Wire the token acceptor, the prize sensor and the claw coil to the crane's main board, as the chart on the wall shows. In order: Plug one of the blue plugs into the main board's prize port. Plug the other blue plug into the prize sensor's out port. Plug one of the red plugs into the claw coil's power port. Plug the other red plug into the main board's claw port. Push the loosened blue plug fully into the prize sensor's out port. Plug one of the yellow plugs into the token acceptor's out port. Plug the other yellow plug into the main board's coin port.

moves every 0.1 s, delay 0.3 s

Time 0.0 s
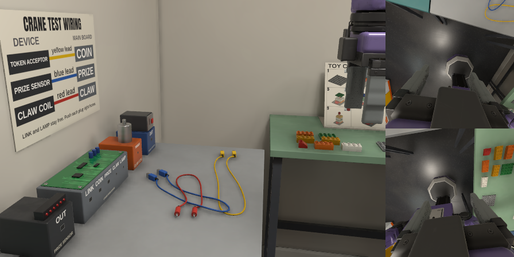C516 R617537502500600500514500599094e682524534 L572538394500600501514499599094e644525383

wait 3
R500501500e499497506 Le504492498
Re499495510 L500501500e507487497
Re498493513 Le509482497
Re498492514 Le510481497
Re498491515 Le510478496
Re498489516 Le510476496
Re498488517 Le510474496
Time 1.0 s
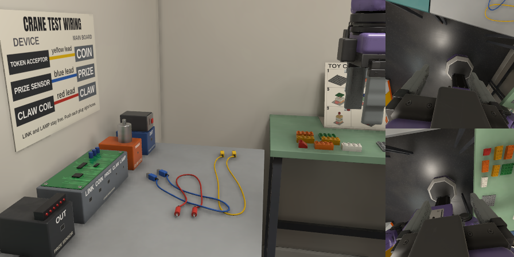C516 R616537502500600501514500599094e682523536 L572539395500600501514499599094e646522382

Re498487517 Le510472496
Re497486517 Le510471496
Re497486517 Le509470496
Re497485516 Le508471496
Re498485515 Le507471496
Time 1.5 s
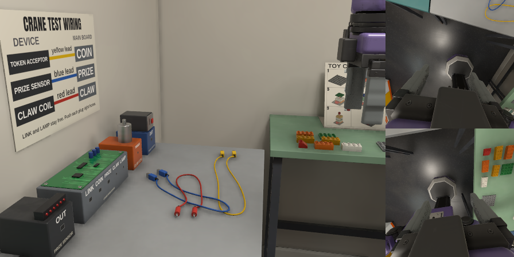C516 R616537502499600501514499599094e681518543 L572539395500600501514500599094e650512381

Re498485514 Le506472496
Re497485513 Le505472497
Re497485513 Le504472497
Re497485512 Le503472497
Re497485512 Le502473497
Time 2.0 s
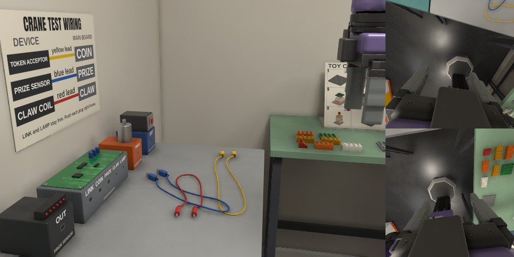C516 R616537502499600501514500599094e679512549 L572539395500600501514500599094e653499379

Re497485511 Le502474498
R501499500e497487509 Le501477499
Re498488507 Le501480499
Re498490506 L501499500e500484499
R500499500e498492504 Le500486499
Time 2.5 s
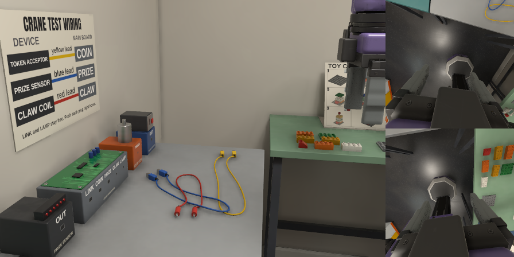C516 R616537502499600500514500599094e678505554 L572539395500600501514499599094e655487378

Re498494503
L500499499
hold
R500499500
hold
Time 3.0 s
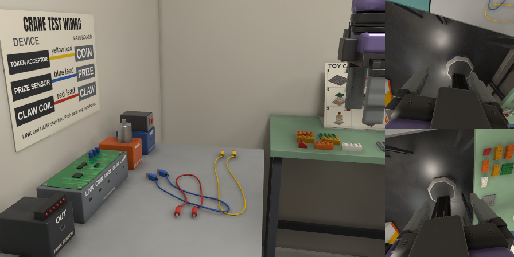C516 R617537502499600500514500599094e677501557 L572539395500600500514500599094e655480377

hold
hold
B501500500
B507500501
B516500502
B528500503
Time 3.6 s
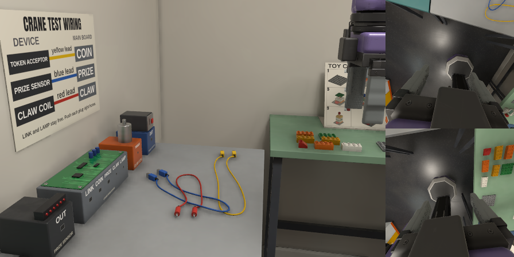C516 R617537502499600500514500599094e677501557 L572538394500600501514499599094e655480377

B538500504
B548500506
B555500507
B562501508
B567501509
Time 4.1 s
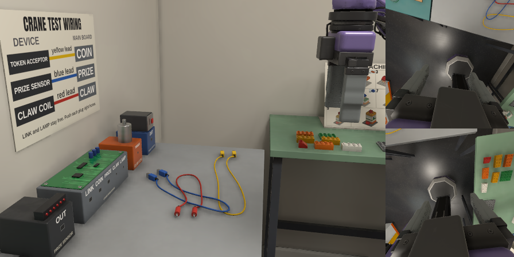C516 R604536503499600500513500599094e667501558 L561538395499600501513500599094e645480378

B571501508
B573500506
B573500507
B571501509
B567501510
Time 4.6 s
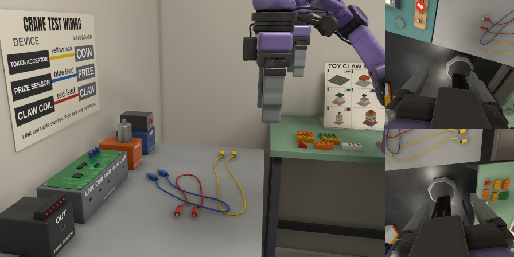C516 R573536504499600500511500599094e632501561 L533538395499600501510499599094e616480381

B562501507
B555500504
B547500504
B538500504
B528500504
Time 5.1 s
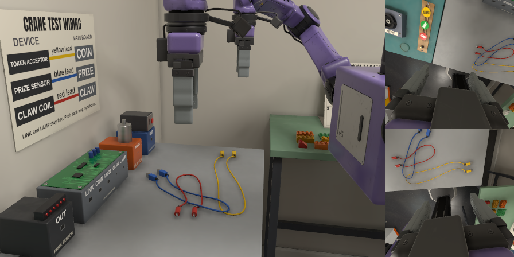C516 R533537505500600500508500600094e594501564 L496539394500600501507499600094e583480383

B517500502
hold
hold
hold
hold
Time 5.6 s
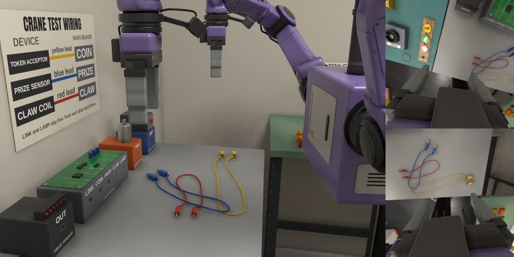C516 R517537505500600500507500600094e575501564 L481539394500600501506499600094e566480383

hold
R489516498500506500460 L501512513507501501460
R481531497500513500460 L506523528514503502460
R472547495500520500460 L511535542521504504460e506503472
R467554494500523500472e474510495 L511540549524505505478e504506464
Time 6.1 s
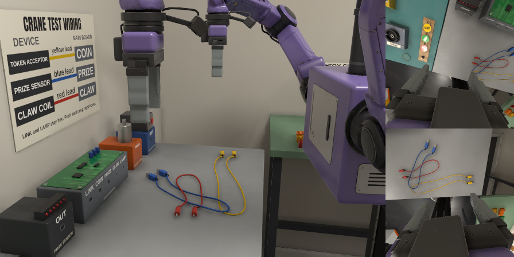C516 R518537505499600500507500600093e575501564 L482539394500600501506499600094e566480383

R464559494500524500500e470511493 L511543552527505506500e500509461
R463560493499525500500e469512491 L512543553528505506500e495512463
R463560494499525500500e469512488 L513543553528505507500e490516464
R463560494499525501500e468513486 L513542554527505507500e484521462
R463560494500525501500e467514484 L513541553527505507500
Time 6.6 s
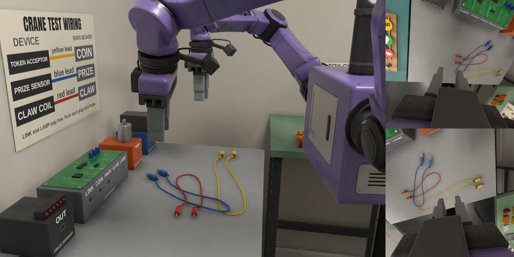C516 R505557503500600501535499594025e566503562 L486554413494595532513469594032e567481373

R463560494500525501500e467515482 L512540551527504507500
R463560494500524501500e466518480 L511535544524503507500
R464559494500521501500e467520479 L509528536520502506500
R469551495500515501500e471521481 L506516522512501504500
R476541496499509501500 L503507511
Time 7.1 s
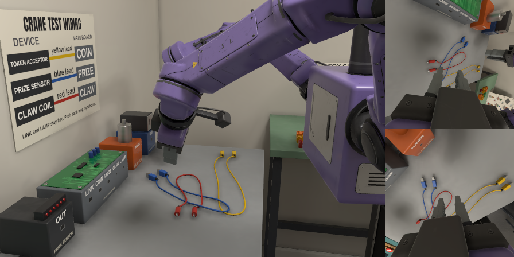C516 R491580501501600500564499577025e552509556 L491570433490577563523441577032e559491358

R486525498 L501501503502500501500
R494512499
hold
hold
hold
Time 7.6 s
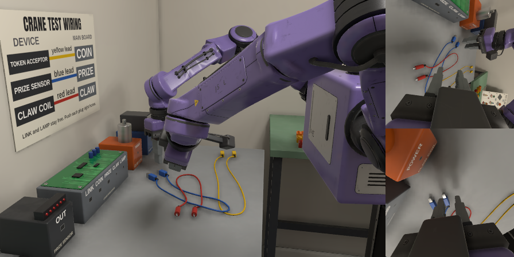C516 R479601499501600500579499562025e540517548 L493577442487564575528430565032e552500350

R495507500500494500500
R491513500500489500500
R488519500500489500500
R488519500500492500500
R490516501
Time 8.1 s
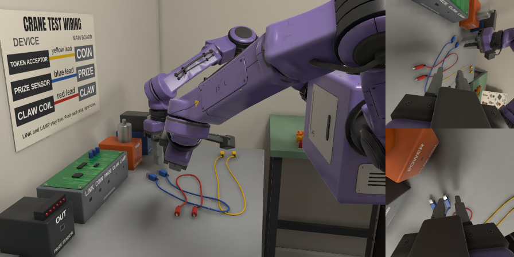C516 R479601499500600500578500563025e540517548 L493577442487564576528429565032e552501350

R494512501
R497507501 L501500500
hold
hold
L500500500
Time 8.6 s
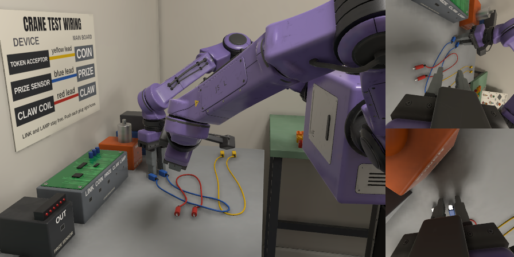C516 R474609499501600500570500571025e536523546 L493577442487564576528429565032e552501350

hold
R500499500500500501474
hold
R500500500
hold
R501498499e500502502
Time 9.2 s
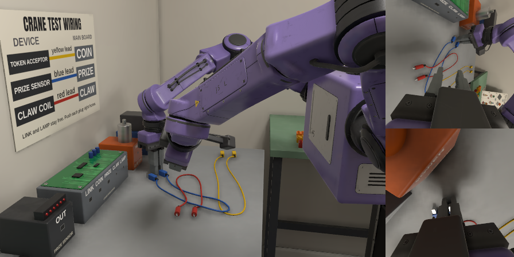C516 R474609499500600500570500571008e536523546 L493577442487564576528429565032e552501350

R507486492497498501500e506497508
R512473482492495504500
R514467462481490510500
R513469443470485516500e519508533 L501500501
R510474429463481522500e517522536 L500506508
R508476427461480525500e513531533 L498513516
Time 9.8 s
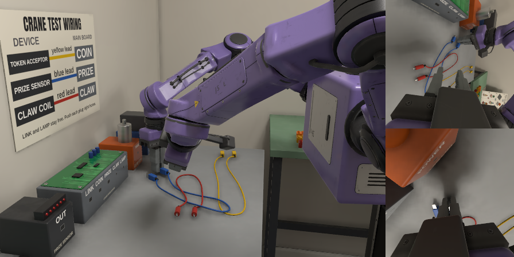C516 R475606497498600497569504572007e538522548 L493577442487564576528429565032e552501350

R506478435466483525500e509531525 L496521525
R505481448472487522500 L495525530
R503488467482493515500 L495527531
R502494484 L496525530
L497521524
